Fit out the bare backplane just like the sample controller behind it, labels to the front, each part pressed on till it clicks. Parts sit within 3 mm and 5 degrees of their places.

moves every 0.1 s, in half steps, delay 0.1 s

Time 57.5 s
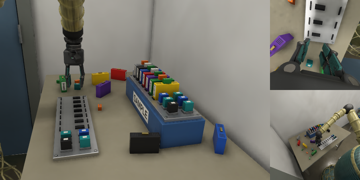C521 R439588495500600499401500488042e457473388

R485508595502504498500e504510595
R486510581502504498500e501512580
R490508565502504500500e500510564
R495508542500504500500e501510541
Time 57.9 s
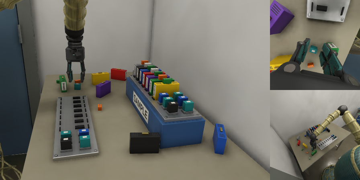C521 R436589514500600500400500491042e458474409

R499506522
R500504510
hold
hold
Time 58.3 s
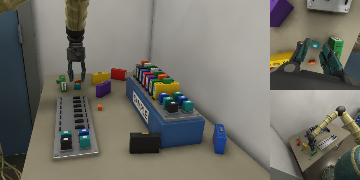C521 R436591519500600499400500492042e458476415

hold
R500510500
R500524500502502500500
R500532500
R500532498500500500500
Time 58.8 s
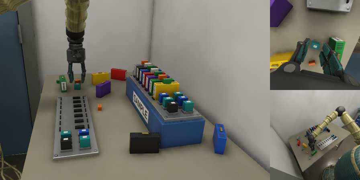C521 R436593519500600500400500493042e458477416

R498526498
R498516500
R500506500e504508501
hold
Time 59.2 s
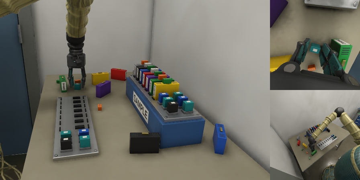C521 R436599518500600500400500493042e459479418

hold
R500500502500500500460
R500500502500500500460
R500500500500500500460
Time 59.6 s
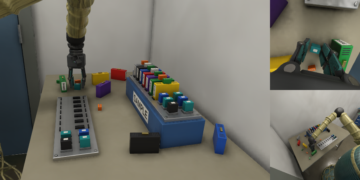C521 R436599518500600500400500493040e459480418

hold
R498498500
R498486502
R500472502
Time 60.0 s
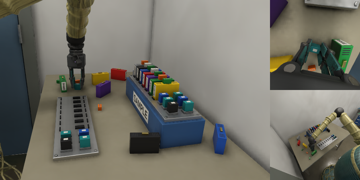C521 R436599518500600500400500493029e459480418

R500462500
R500460500e493484486
R500474502e498494491
hold
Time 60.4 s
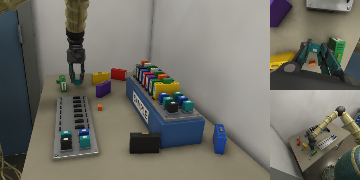C521 R436592518500600500400500493029e458476415

hold
hold
R504498482500498500500
R508498463
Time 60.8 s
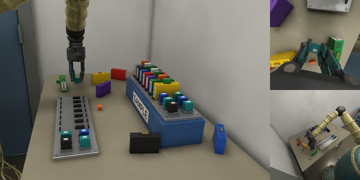C521 R436591519500600500400500493029e458476415

R514496437500496500500e504494437
R520496418500494500500e504496415
R525496403500494500500e502498398
R529496396e497498393
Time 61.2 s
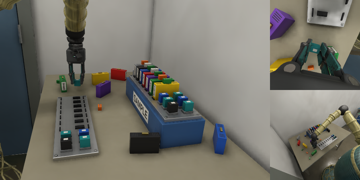C521 R438590509500600500400500490029e458475402

R529496394498496500500e491500390
R527494395498494500500e487502391
R525496395498494500500e482506387
R527498393498494500500e478510387
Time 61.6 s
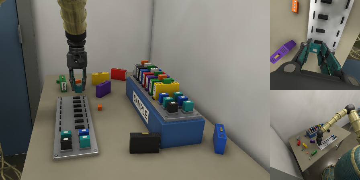C521 R445589483500600501401500486029e457475377

R528500390e472512385
R528500391498496500500e466514386
R527500393498494500500e461520387
R529498394498494502500e457522390
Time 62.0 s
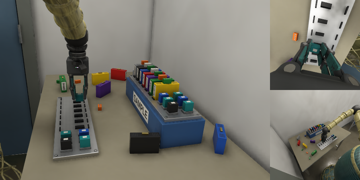C521 R451589460500600501402500483029e451478352

R529496396498494500500e452524393
R525500397498494500500e449528399
R524500399498496500500e444530402
R524500401498496500500e442534408
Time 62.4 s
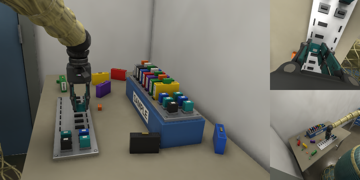C521 R458589437500600501402500478029e441484327

R524500411498496500500e447534423
R523502425498496500500e454530439
R519502441496496499500e465526453
R514502454498496500500
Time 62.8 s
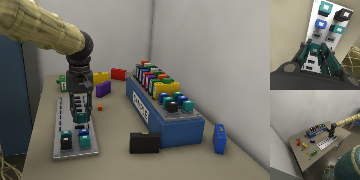C521 R463589418500600501403500475029e429492309

R508506475498498500500
R504510493
hold
R500502502
